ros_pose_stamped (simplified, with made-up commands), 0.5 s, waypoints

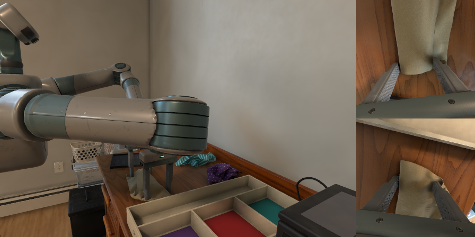R 466 -247 14, 0 4 -100, -100 0 0, 76. L 477 -54 15, -1 -2 -100, -100 0 1, 75. Base. Camera 158 -876 423, 52 84 -18, 85 -52 2
right_pose: {position: {x: 0.4658, y: -0.2467, z: 0.0136}, orientation: {x: -0.708, y: 0.706, z: 0.014, w: 0.011}}
right_gripper: {position: 0.0757}
left_pose: {position: {x: 0.4768, y: -0.0544, z: 0.0147}, orientation: {x: 0.707, y: -0.707, z: 0.005, w: 0.009}}
left_gripper: {position: 0.0754}
base: {forward: 0.0000, left: 0.0000, turn_left: 0.000}

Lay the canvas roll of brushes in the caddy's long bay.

right_pose: {position: {x: 0.4656, y: -0.2464, z: 0.0115}, orientation: {x: -0.708, y: 0.706, z: 0.013, w: 0.013}}
right_gripper: {position: 0.0356}
left_pose: {position: {x: 0.4761, y: -0.0546, z: 0.0118}, orientation: {x: 0.707, y: -0.707, z: 0.006, w: 0.007}}
left_gripper: {position: 0.0352}
